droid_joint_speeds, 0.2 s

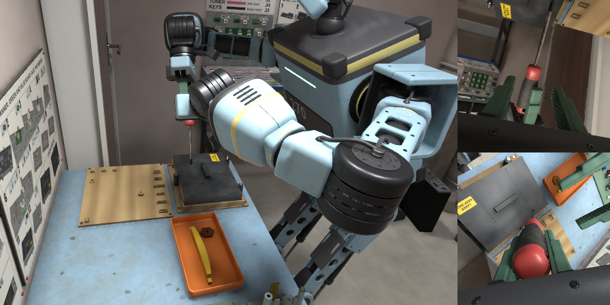R joints 109 41 -71 116 -79 75 -85, 437 -61 1064, 2 53 -85, 34 80 50, 30. L joints 113 46 -84 117 -64 44 151, 432 19 1075, -2 -82 -57, 100 -2 -1, 51. Torso joints 433. Base. Camera 599 758 1399, -30 -82 -48, -95 29 9

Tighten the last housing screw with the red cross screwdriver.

[0.00, 0.00, 0.00, 0.00, 0.00, 0.00, 0.00, 1.00, -0.01, -0.08, -0.02, -0.03, -0.05, -0.05, 0.03, 0.54, 0.000, 0.000, 0.000, 0.00]
